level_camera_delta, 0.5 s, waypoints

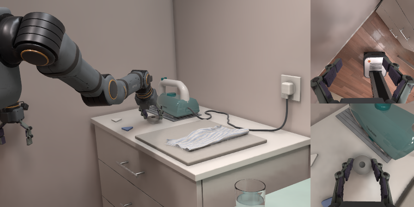R -38 430 1607, 16 77 61, 97 0 -26, 53. L -569 480 1485, 0 100 0, 97 0 -25, 106. Camera 1312, -2 23 97, 100 7 0

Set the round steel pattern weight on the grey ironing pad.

R604463392500518500490 L500499499500500500500
